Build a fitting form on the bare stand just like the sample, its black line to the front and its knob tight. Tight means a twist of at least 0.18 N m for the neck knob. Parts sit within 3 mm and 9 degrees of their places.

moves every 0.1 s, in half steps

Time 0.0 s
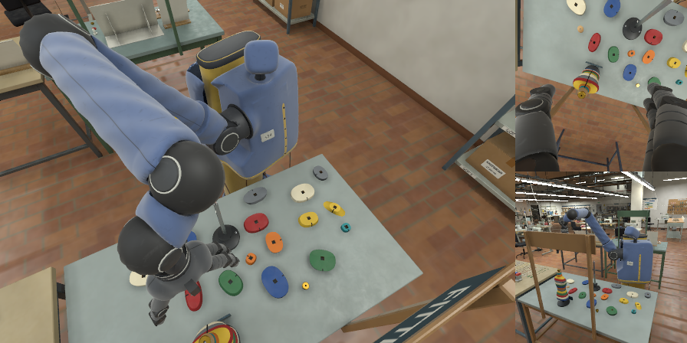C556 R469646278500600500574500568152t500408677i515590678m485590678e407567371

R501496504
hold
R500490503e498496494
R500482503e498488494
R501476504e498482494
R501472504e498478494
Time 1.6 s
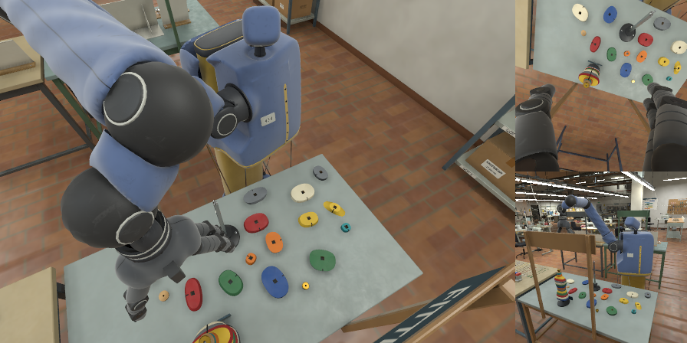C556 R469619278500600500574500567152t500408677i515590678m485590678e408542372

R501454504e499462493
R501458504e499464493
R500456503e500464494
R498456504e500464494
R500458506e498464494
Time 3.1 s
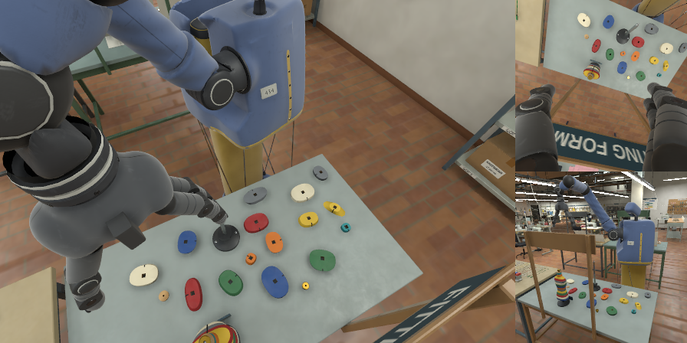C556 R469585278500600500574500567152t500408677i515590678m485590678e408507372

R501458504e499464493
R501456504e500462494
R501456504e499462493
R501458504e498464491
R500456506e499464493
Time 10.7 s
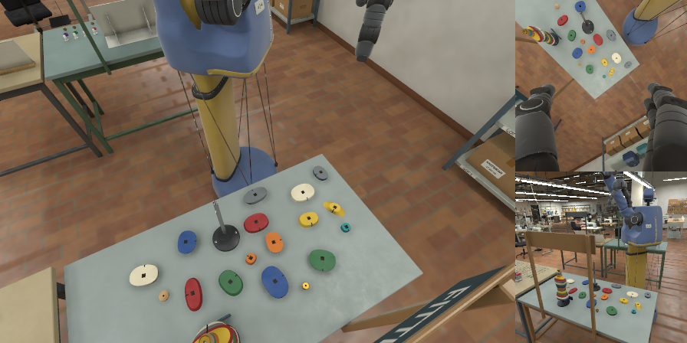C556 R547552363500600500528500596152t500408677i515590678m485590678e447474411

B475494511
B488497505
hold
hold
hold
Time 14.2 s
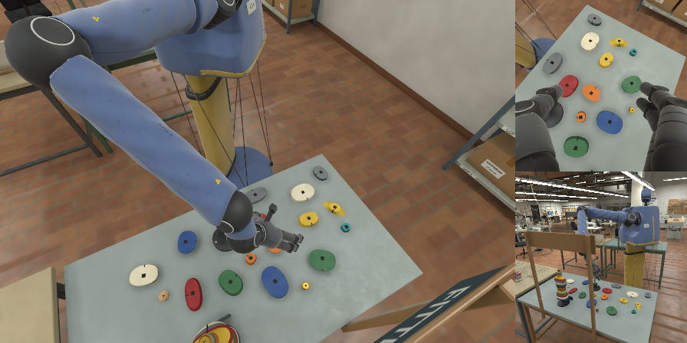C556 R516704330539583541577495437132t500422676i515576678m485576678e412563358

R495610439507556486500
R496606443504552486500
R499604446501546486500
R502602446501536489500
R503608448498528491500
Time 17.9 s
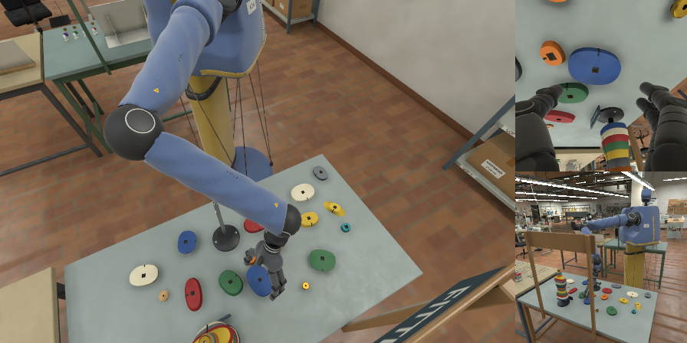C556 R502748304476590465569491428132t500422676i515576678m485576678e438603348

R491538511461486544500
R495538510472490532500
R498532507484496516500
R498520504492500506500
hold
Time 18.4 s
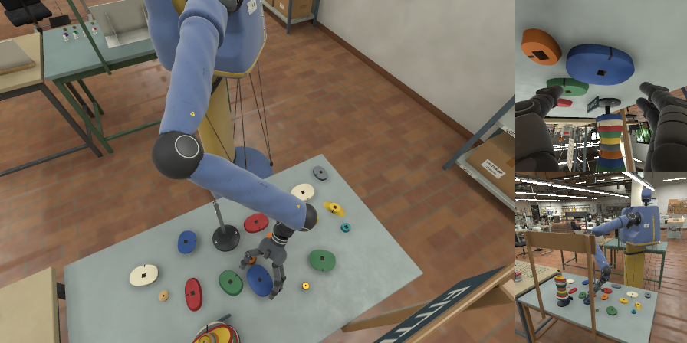C556 R501757305461574445576493435132t500422676i515576678m485576678e454619348

hold
hold
hold
hold
R501510504
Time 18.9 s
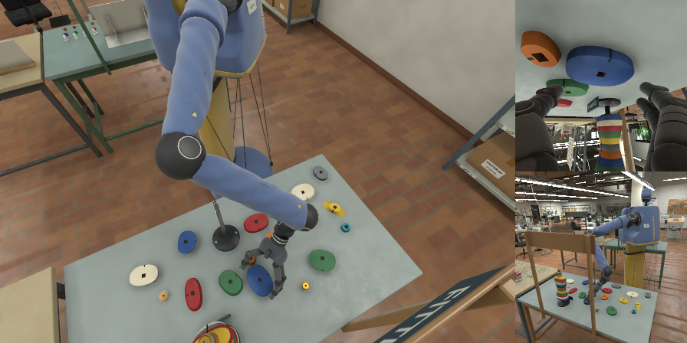C556 R501757305460573445576493435132t500422676i515576678m485576678e455620349

R502522506
R502526506
R500522503
R500516503
R498508504t500508500i500496500m500496500
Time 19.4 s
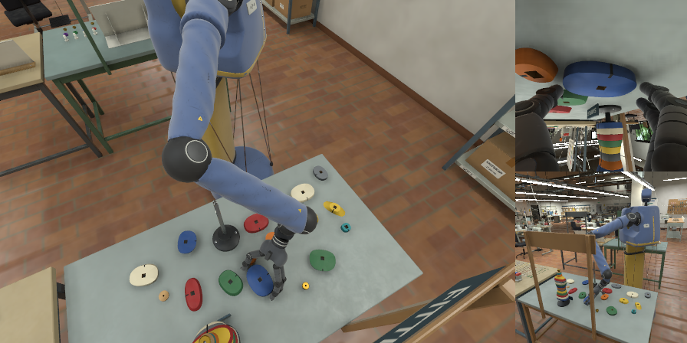C556 R502764305460573445576493435132t500422676i515576678m485576678e458624349

Rt500515500i500489500m500489500
Ri500488500m500489500
Rt500504500i500489500m500489500
Rt500492500i500501500m500488500
Rt500498501i500498501m500499500
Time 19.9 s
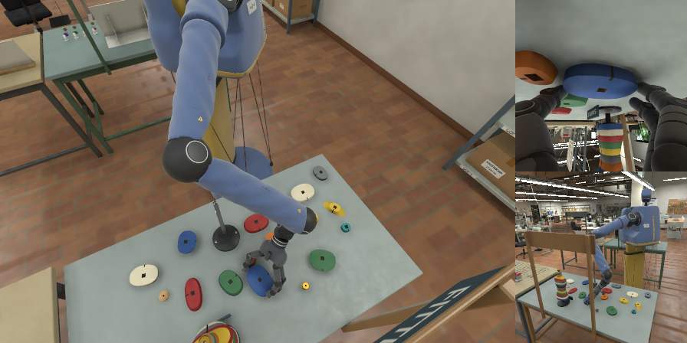C556 R501765306460573445576493435113t500430676i515569678m485561678e458625349

R500494503t500507502i500494501m500498501
R500492503t500519501i500483501m500491500
R497490503t500518500i500483500m500488500
R497478503t500516500i500481500m500490499
R498458501498498501500t500516500i500477500m500493500
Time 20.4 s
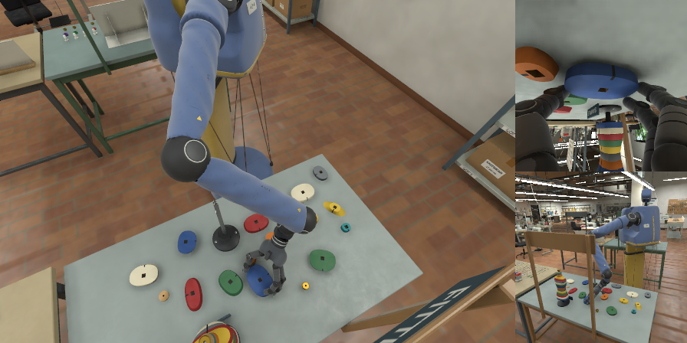C556 R501763305460573445576493435103t500435677i515570678m485550678e457623349

R497422500498492501500t500516500i500475501
R493392498500484500500m500497500
R489378499500472500500
R487378500500462500500
R491384502500458500500
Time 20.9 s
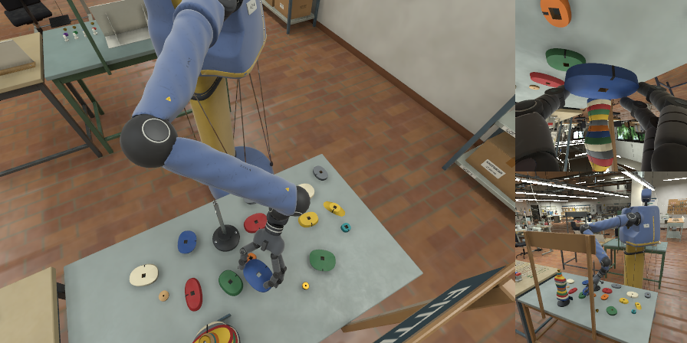C556 R500735305473573437588493453101t500435677i515570678m485546678e439603348

R494388505500456500500
R495392510500456500500e389396533
R493394516499456498500
R491396521500456497500
R485398523502458499500
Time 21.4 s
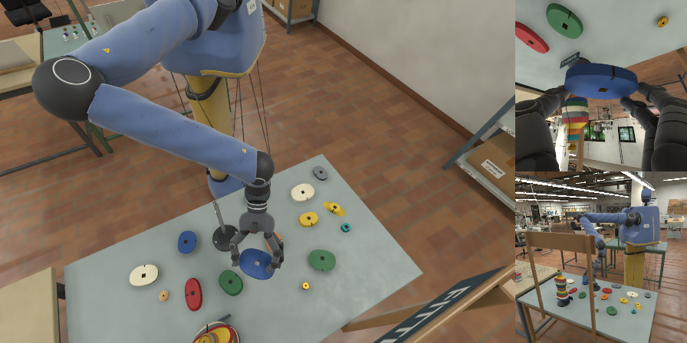C556 R499707307500573431599493493100t500435677i515570678m485545678e410575357

R482402525502458499500
R479408534500456497500e394402582
R471416543500458497500
R463422549500458497500
R457432557502458499500
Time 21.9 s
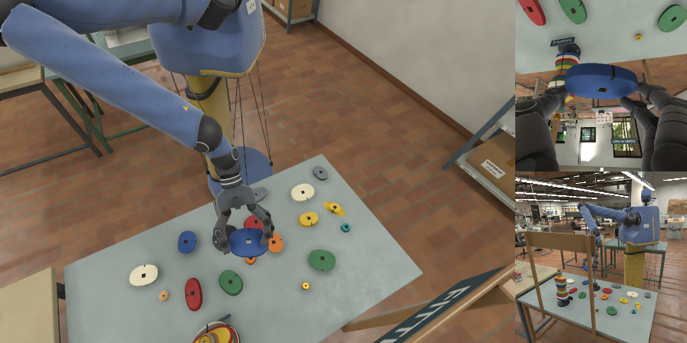C556 R492683317525573437595494531100t500435677i515570678m485545678e383548379

R446440566502456499500
R439450570500456497500e400452621
R428462579502458496500
R421476583502462496500
R424492577500474497500
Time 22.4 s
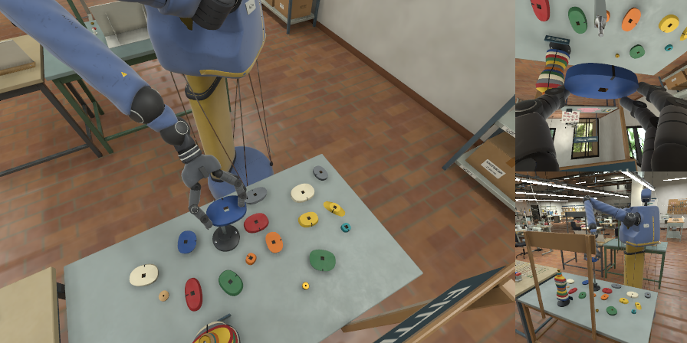C556 R475672338548573451576493564100t500435677i515570678m485545678e359533411

R441506566500486500500
R462512542
R482510523
R495504510
R500500503
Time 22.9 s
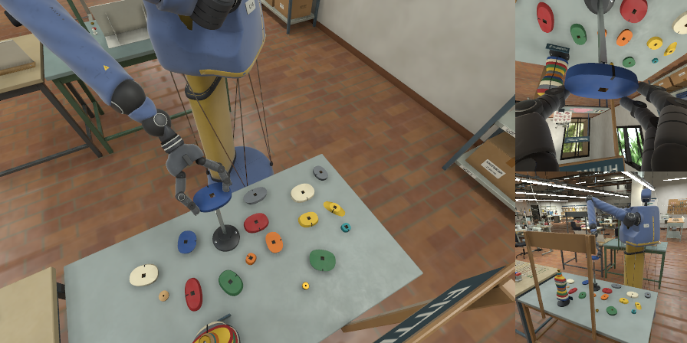C556 R465674348551573454572493569100t500435677i515570678m485545678e352532423

hold
hold
hold
hold
hold
hold
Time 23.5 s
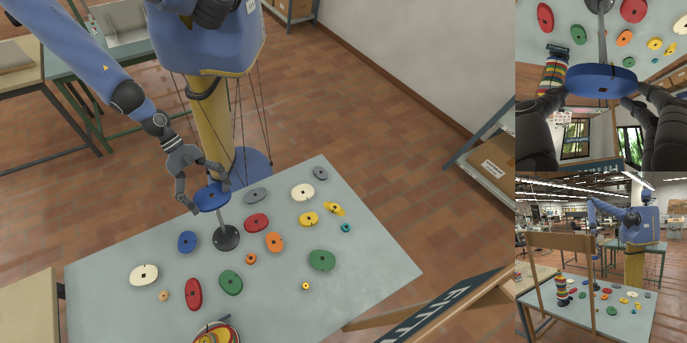C556 R464674348551573454572493569100t500435677i515570678m485545678e352532423

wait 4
R507498502
R507500502
hold
hold
hold
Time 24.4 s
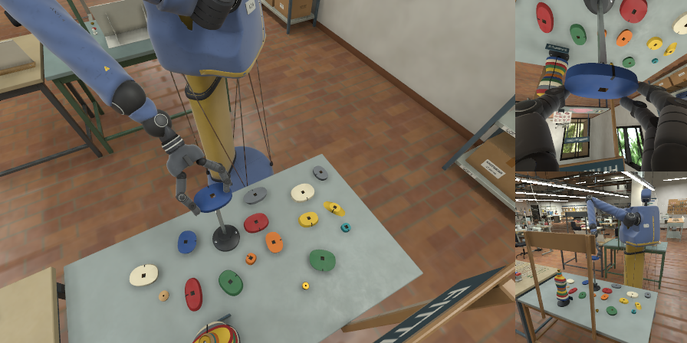C556 R465674348551573454572493569100t500435677i515570678m485545678e352532422

R503504503t500517500i500478501
R505518503501500502500
R504526502
R504530502501500502500
R503524503
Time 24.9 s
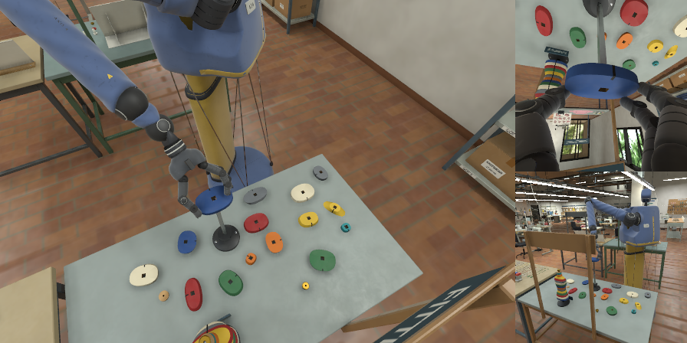C556 R465680348550574455572493569100t500435677i515570678m485545678e353536418

R503514503
R501508504
R503504503
R504504502
R503504500
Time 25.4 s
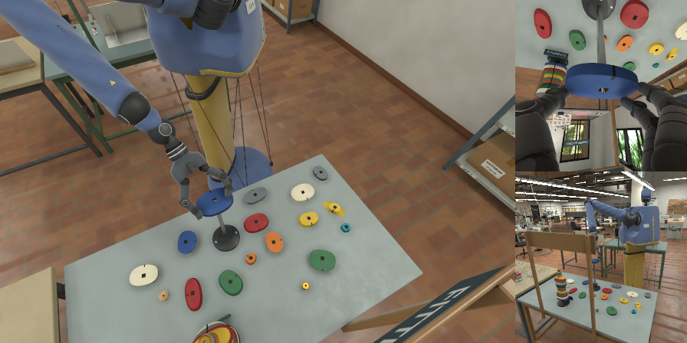C556 R465683349550574455572493569100t500435677i515570678m485545678e353538416

R503506500
R504508502
R503512503
R503520503
R504536502
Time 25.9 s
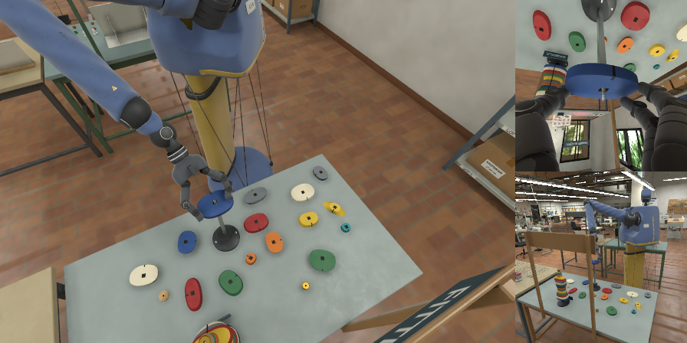C556 R465687348550574455572493569100t500435677i515570678m485545678e353541414

R504556502
R504578502
R503596503
R503604503
R503604503
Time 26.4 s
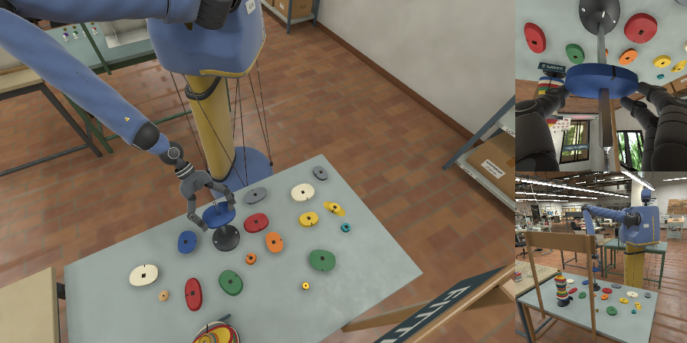C556 R465710348550574455572493569100t500435677i515570678m485545678e355559401

R503604503
R503606503
R503602503
R496596501500502500500
R485556473496510495500
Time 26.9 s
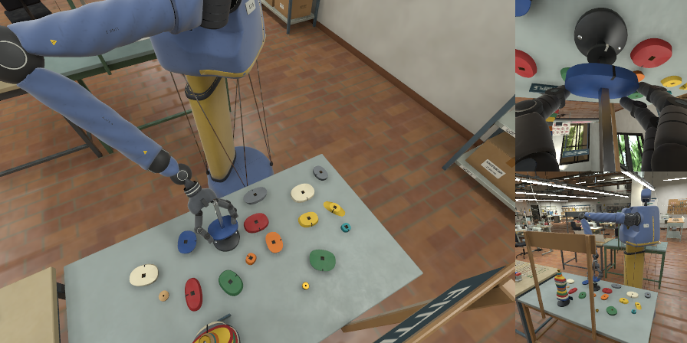C556 R465739348551573455573492568100t500435677i515570678m485545678e364581386

R493530470493510495500
R503548510501496504500i500472502m500501500
R514556522505492506500t500503500i500472503
R511546522t500503500i500488502
R504512515501498502500t500506500i500507499m500499500
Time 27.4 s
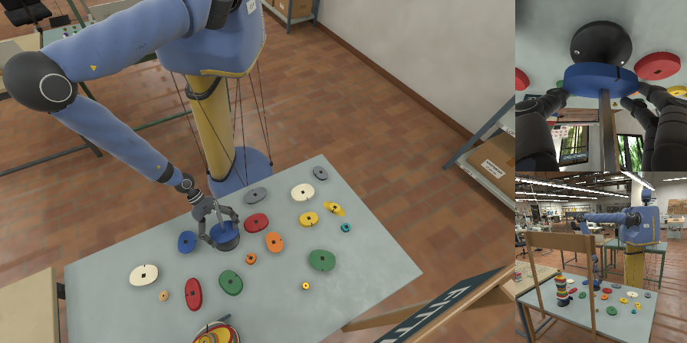C556 R466750347551574456572491569098t500438677i515571677m485546678e390582366

R501490510t500507500i500510498m500501500
R499486508t500505500i500510498m500503500
Rt500504500i500507499m500505500
Rt500495500i500508500m500514500
R505498503t500485500i500507503m500527500
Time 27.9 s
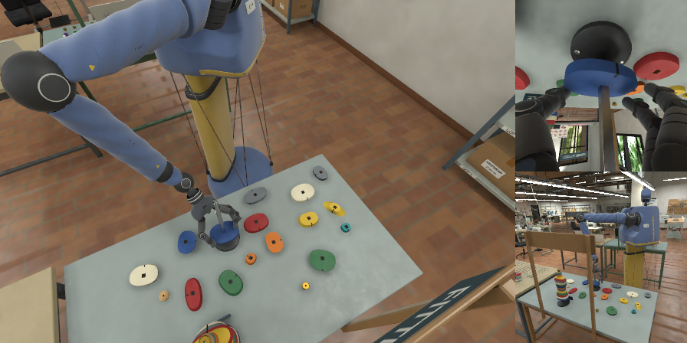C556 R466749348552573456571491570110t500435677i515584676m485552678e390581366

R503498500t500481499i500503503m500524500
R500496500t500486499i500503501m500518499
Rt500495499i500501500
Ri500499500
Rt500501500i500496500m500501500
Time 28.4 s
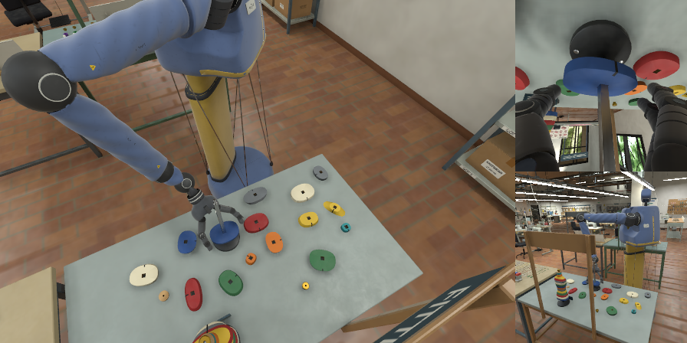C556 R466749348552574456571491569143t500419676i515589678m485579678e390581366

Ri500494500
Ri500494500
Ri500494500
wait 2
R495490510e509496495
R488480523e515486493
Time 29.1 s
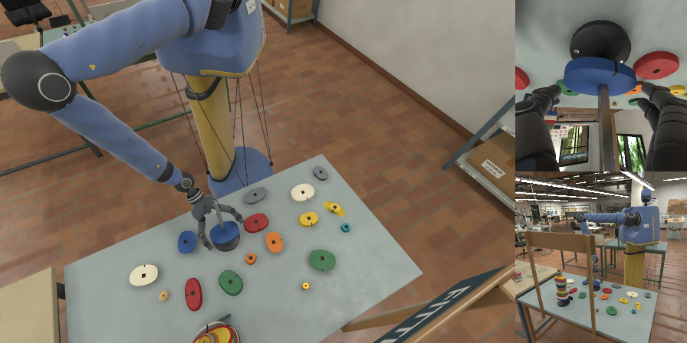C556 R465748348551574456572491569137t500419676i515579678m485579678e390580366

R490466550e504478499
R500452581i500499500m500499500
R521448600500498500500t500508500i500491500m500491500
R547454602500496500500t500511500i500488500m500488500e502506499
R575466591499484498500t500511500i500488500m500488500e514516488
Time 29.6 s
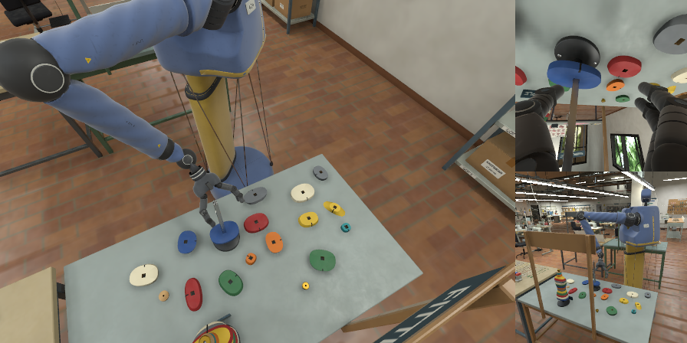C556 R469736370551574457571492570122t500426676i515571678m485571678e389576367

R593476579500466497500t500507500i500489500m500489500e517510489
R603484563502452499500t500505500i500495500m500495500
R609488549503444500500t500505500i500496500m500496500
R614496539503442500500t500497500
R618504534503440500500t500501501i500494500m500494500e530510483
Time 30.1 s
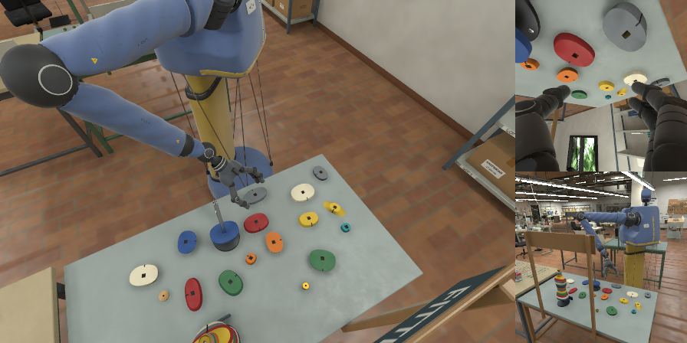C556 R498733387565574483535491593105t500434677i515561678m485561678e396577363

R618510528502440499500t500503500i500499500m500499500e536522477
R618514526502440499500t500506500i500497500m500497500e549534471
R619522523503442500500i500501500m500502500
R620528521503442500500
R617538527502450499500
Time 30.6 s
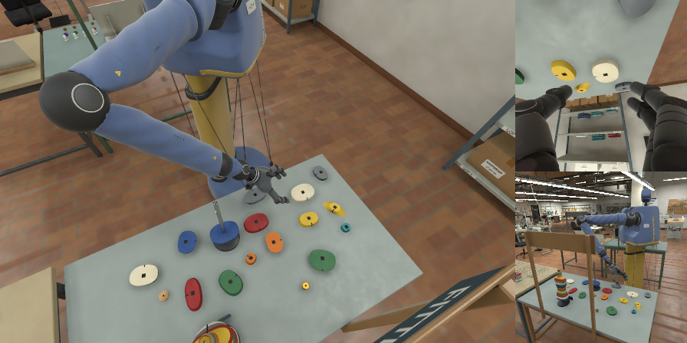C556 R530739395565573521479490597099t500438677i515559678m485560678e412588355

R611546535500466500500i500501500
R592554538500480500500
R571560534
R542552525498500501500
R517536514
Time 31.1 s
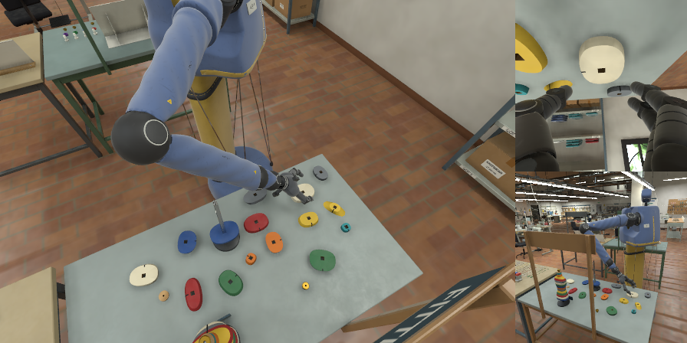C556 R553754404560573533462490592099t500438677i515560678m485560678e438605348

R501520507
R497506503
hold
hold
hold
hold
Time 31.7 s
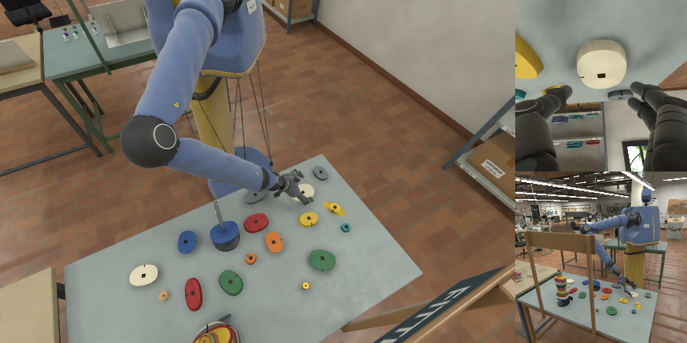C556 R554757405560573532463490592099t500438677i515560678m485560678e441607348

hold
R496496501
R494496502
hold
hold
hold
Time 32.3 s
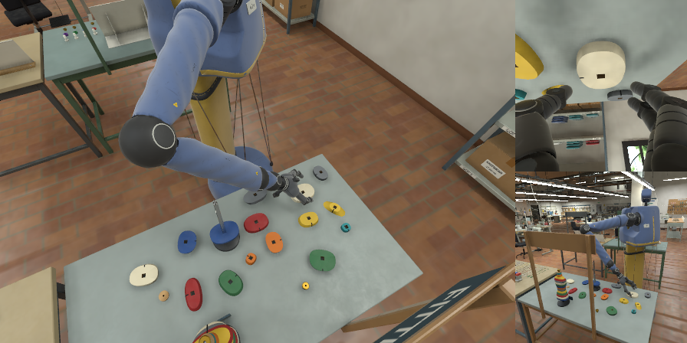C556 R553757405560573532463490592099t500438677i515560678m485560678e441607348

R498498501500490500500
R500498500500478500500
R501498502500462500500
R503498500500446500500
R504498499500436500500e550508494
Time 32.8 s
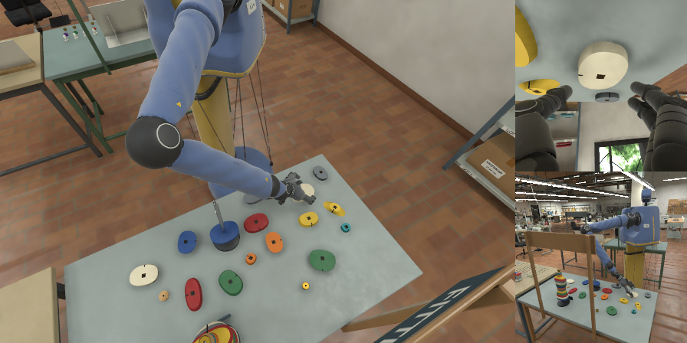C556 R553757405546573550434491574099t500438677i515560678m485560678e444608347

R503496497500434503500
R504496499500432503500
R503496500501432502500e600516497
R507496502501432502500
R507496502498432501500
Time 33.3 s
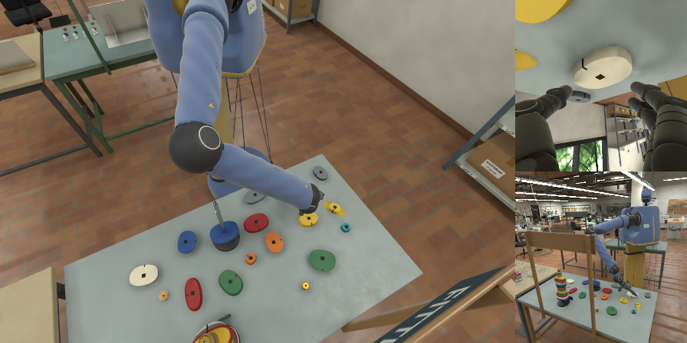C556 R554757404508573568403491520099t500438677i515560678m485560678e466611347

R504496505497432503500
R504496505497432503500e656498520
R507496505500430503500e661502532
R505496506500430503500e654510540
R502498506497430503500e644514546
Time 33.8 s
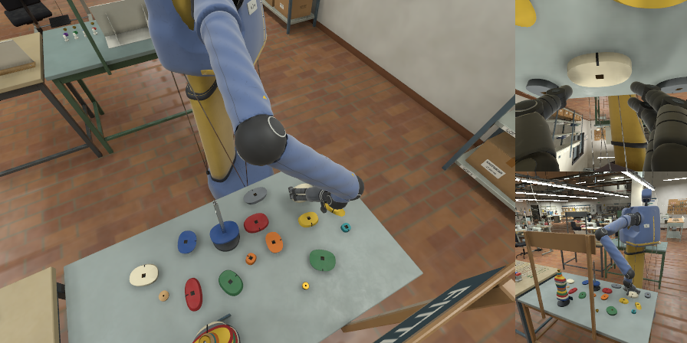C556 R554757405466573559409491458099t500438677i515560678m485560678e502611353

R504496507497430503500e636512553
R501496507498430504500
R502498509498430501500
R502496509498430501500
R499498508497430503500e620490571
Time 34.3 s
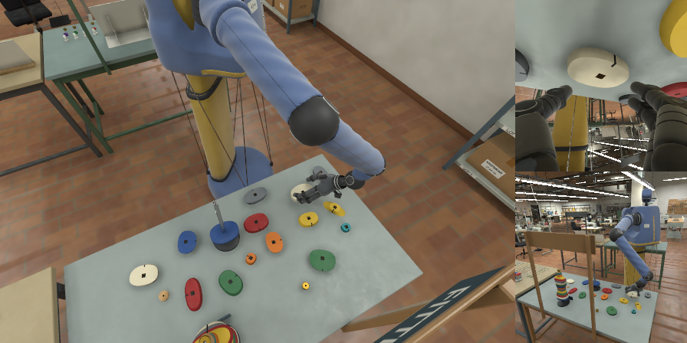C556 R554757405437573526453491412099t500438677i515560678m485560678e534610367

R499496508497432503500e612478573
R498496507498432501500
R498496507497430500500
R496496508497432500500
R496498508498440501500
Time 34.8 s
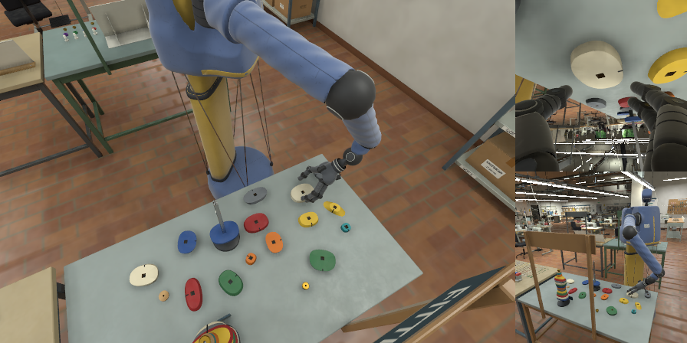C556 R554757406434573484514491401099t500438677i515560678m485560678e558605383

R496498508498450501500
R498496507499466498500
R497496505499480498500e520492520
R497498503500490500500
hold
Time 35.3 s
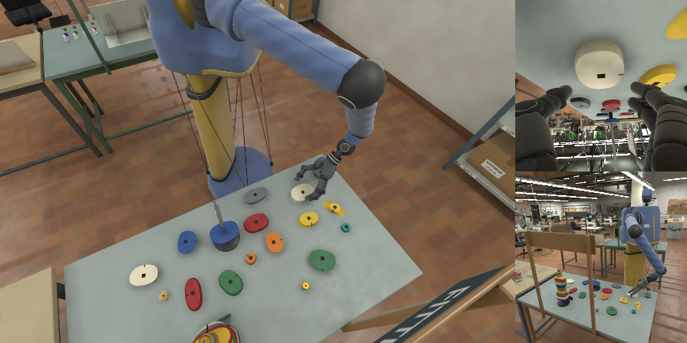C556 R554757406440573468537490408099t500438677i515560678m485560678e565603391

hold
hold
hold
R495510504
R494522502
R496526501
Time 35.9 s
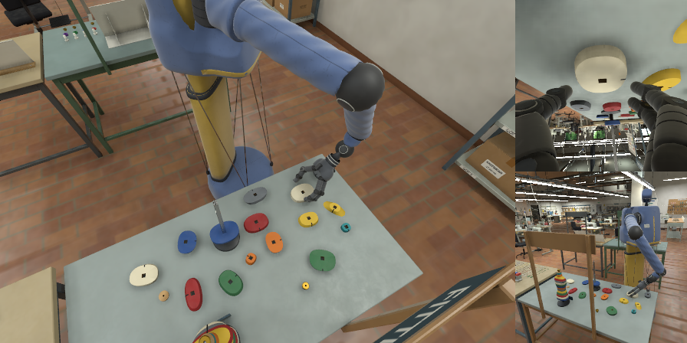C556 R553761406439573469537491407099t500438677i515560678m485560678e566605391

R498522501
R497516503
R500510503t500504500i500496500m500496500
Rt500512500i500488500m500488500
Ri500488500m500488500
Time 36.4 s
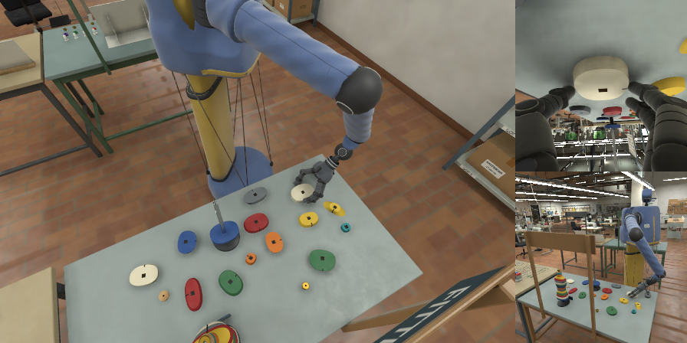C556 R553765406439573469537491407084t500446677i515553678m485553678e566609393

Rt500508500i500488500m500488500
Rt500498500i500501500m500488500
Rt500502500i500498500m500499500
Rt500509499i500493500m500498500
Rt500516498i500488499m500495499
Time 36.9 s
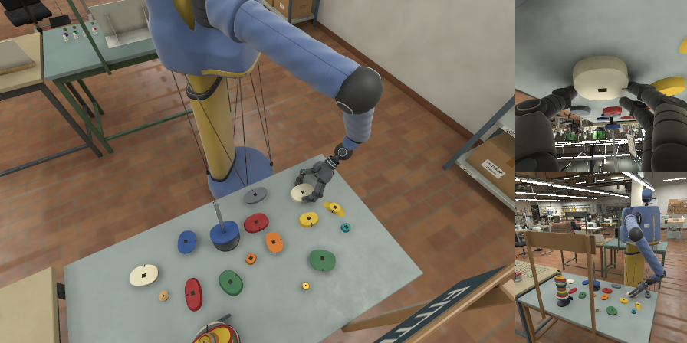C556 R553765406439573469537491407076t500449677i515551678m485544678e566609393

Rt500516498i500486499m500493499
R498494501t500517498i500481498m500491499
Ri500479498m500493499
R498494501t500516498m500495499
R500492503
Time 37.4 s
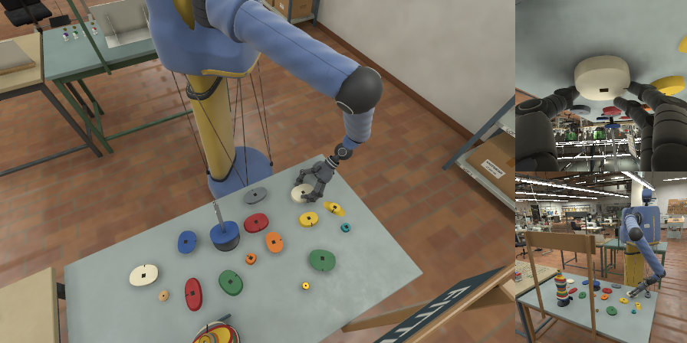C556 R553764406439573469537491407068t500452676i515553678m485533676e566609392

R498480501
R496464498500502500500
R485432492500514500500
R471404485498530501500
R467400476500548500500
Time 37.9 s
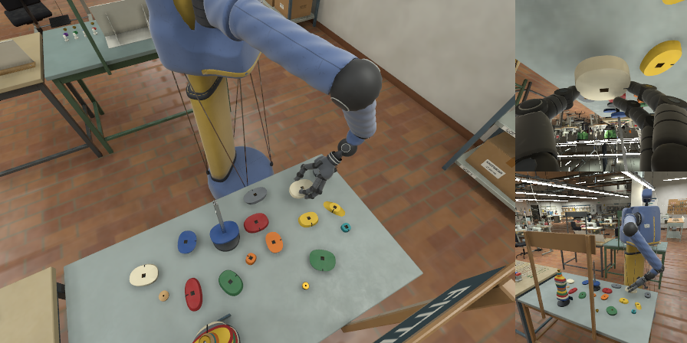C556 R549747403436573478522490403068t500452676i515553678m485532676e559598384

R464412470500560500500
R466424469500568503500e394462422
R470432473500568503500
R470436473501566502500
R464438476501564502500e379472440
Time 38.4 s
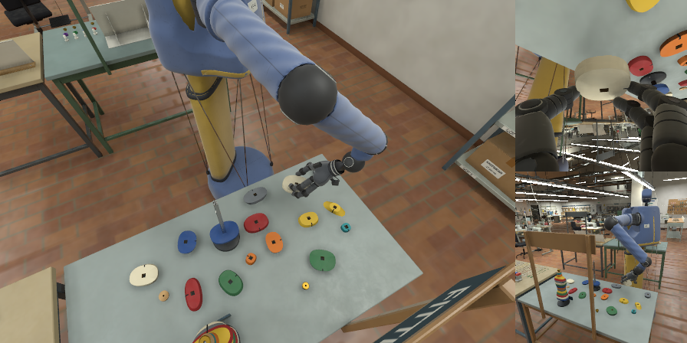C556 R540728396435574520461490408068t500452676i515553678m485532676e526586361

R464442476501562502500e379478450
R467442476501560502500e369490454
R465446474501558502500
R467448473501556502500
R468452475501554502500
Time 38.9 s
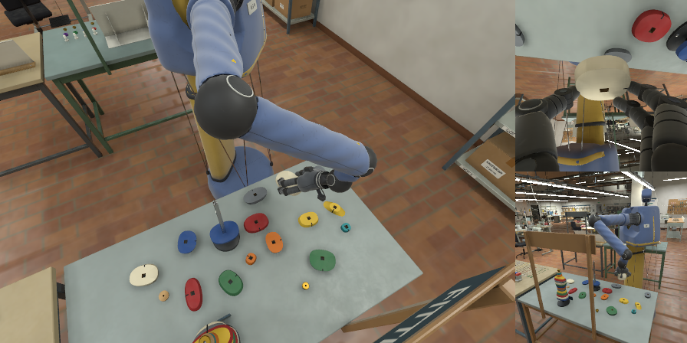C556 R532714389456573552418490443068t500452676i515553678m485532676e486583348

R468456477501550502500
R469456479501548502500
R469456482501546502500
R469458482500544500500
R470462483500542500500
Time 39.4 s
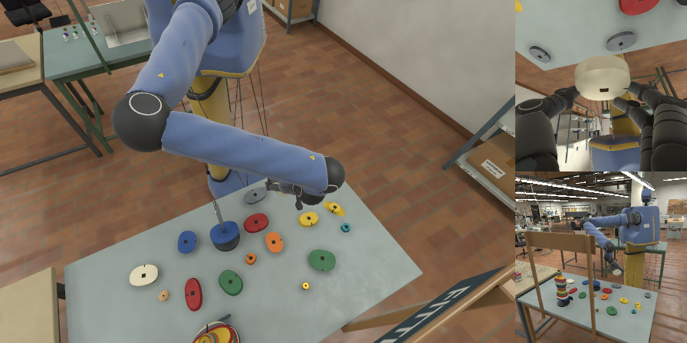C556 R524702383483573566402490485068t500452676i515553678m485532676e445591346

R467464483501544502500
R466462482501546502500e374542533
R466460482502546499500e376532539
R463460481502548499500e377520546
R461456478500552500500e375510553
